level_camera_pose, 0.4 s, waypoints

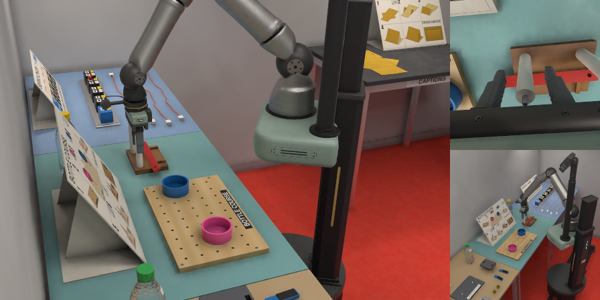R -257 735 1446, 0 100 0, -35 0 94, 52. Base. Camera 1546, 1 46 89, 100 -1 0
R436684611500600500465500594052 B500500500

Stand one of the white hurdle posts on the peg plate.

R436684612500600500465500594013
